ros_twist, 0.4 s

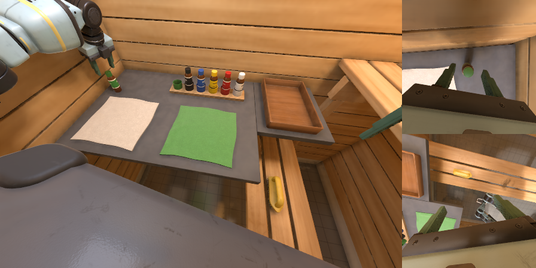R 400 -255 1022, 0 0 -100, -82 -57 0, 110. L 600 613 916, 5 34 -94, 99 -14 0, 60. Base. Head 20 54. Camera 206 25 1224, 55 20 -81, 34 -94 0

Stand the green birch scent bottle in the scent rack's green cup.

right_twist: {linear: {x: 0.000, y: 0.000, z: 0.000}, angular: {x: 0.00, y: 0.00, z: 0.00}}
right_gripper: {position: 0.110}
left_twist: {linear: {x: 0.000, y: -0.004, z: -0.081}, angular: {x: 0.00, y: 0.00, z: 0.00}}
left_gripper: {position: 0.060}
cmd_vel: {linear: {x: 0.000, y: 0.000}, angular: {z: 0.000}}
head: {pan: 0.00, tilt: 0.00}
